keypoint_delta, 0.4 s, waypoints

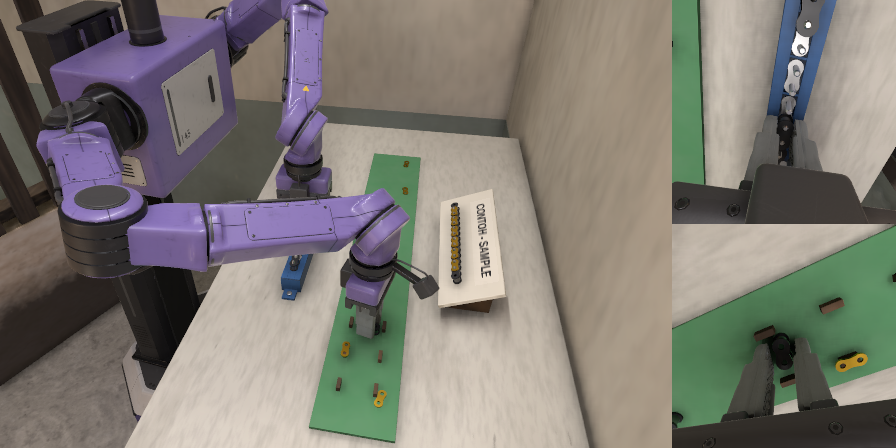R 53 618 521, 0 100 0, -40 0 -92, 22. L -59 591 743, 0 100 0, -98 0 18, 14. Base. Camera 643, 0 62 78, 100 0 0

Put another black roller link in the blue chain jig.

R500502500 L500504501505501499495500501 B500500500
